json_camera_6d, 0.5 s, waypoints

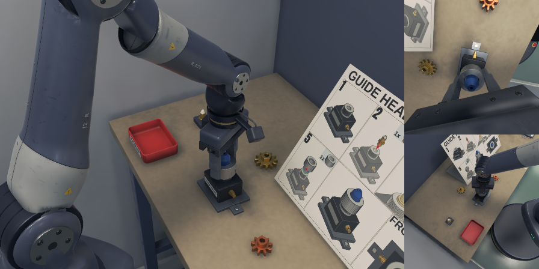R 45 64 950, 1 77 64, -56 53 -63, 50. Camera 736, -1 -77 -64
{"arm": {"position": [0.045, 0.064, 0.950], "rotation": [0.827, 0.355, -0.436, -0.562, 0.531, -0.634], "gripper": 0.050}}

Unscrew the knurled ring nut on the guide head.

{"arm": {"position": [0.046, 0.064, 0.949], "rotation": [0.938, -0.221, 0.267, 0.347, 0.600, -0.721], "gripper": 0.039}}
